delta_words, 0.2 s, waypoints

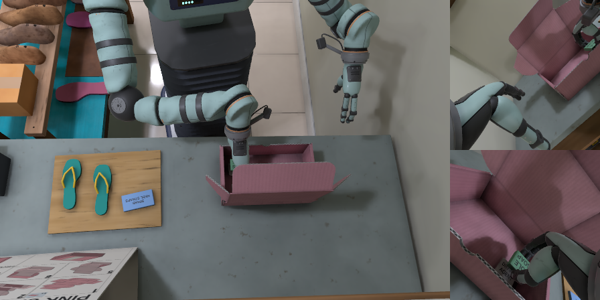R 75 919 288, -1 100 0, 4 0 -100, 27, tips 13 18 104, 18 57 105, 4 58 105. L 335 821 427, 2 98 -20, -6 21 98, 81, tips 13 11 103, 18 -89 104, 4 -90 105. Base. Camera 981, 3 94 34, 100 -4 0

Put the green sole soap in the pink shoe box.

R left 1 down 30 tipaway 0 close 15t502520494i499486496m500493498 L right 0 tipaway 0t500500500i500500500 B500500500
